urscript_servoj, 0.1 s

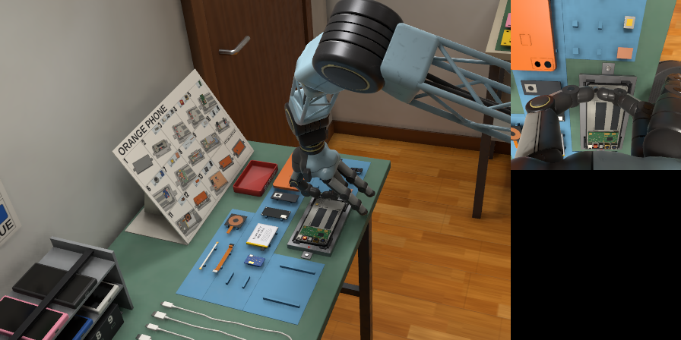R joints -8 64 -41 96 48 37 128, 707 -291 30, -3 -16 -99, -100 4 2, 3, tips 0 -15 157, 30 119 162, 0 12 160, -30 116 164. Torso joints 606. Camera 310 883 1034, 36 -73 -59, -93 -36 -12
servoj([-0.1344, 1.1090, -0.7168, 1.6686, 0.8379, 0.6519, 2.2306])
rq_move(249)
set_thumb([0.000, -0.015, 0.157])
set_index([0.030, 0.119, 0.162])
set_middle([0.000, 0.012, 0.160])
set_ring([-0.030, 0.116, 0.164])
set_torso([0.606])

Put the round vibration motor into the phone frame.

servoj([-0.1382, 1.1164, -0.7120, 1.6656, 0.8405, 0.6509, 2.2367])
rq_move(253)
set_thumb([0.000, -0.014, 0.157])
set_index([0.030, 0.120, 0.162])
set_middle([0.000, 0.010, 0.159])
